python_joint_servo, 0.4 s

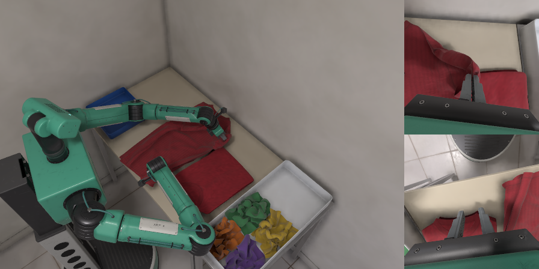R joints 75 34 -93 129 -112 89 -97, 407 -87 122, 8 1 -100, -21 98 0, 30. L joints 64 12 -58 65 46 -73 42, 805 38 135, 44 -19 -88, -6 -98 18, 3. Torso joints 692. Base. Camera 203 -864 1543, 29 54 -79, 88 -47 0
right.servo_j([1.306, 0.601, -1.617, 2.257, -1.953, 1.553, -1.686])
right.gripper.move(0.030)
left.servo_j([1.113, 0.204, -1.013, 1.135, 0.798, -1.278, 0.741])
left.gripper.move(0.003)
torso.move(0.692)
base.move(0.000, 0.000, 0.000)

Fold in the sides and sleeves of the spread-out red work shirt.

left.servo_j([1.109, 0.210, -1.011, 1.140, 0.800, -1.276, 0.738])
left.gripper.move(0.002)
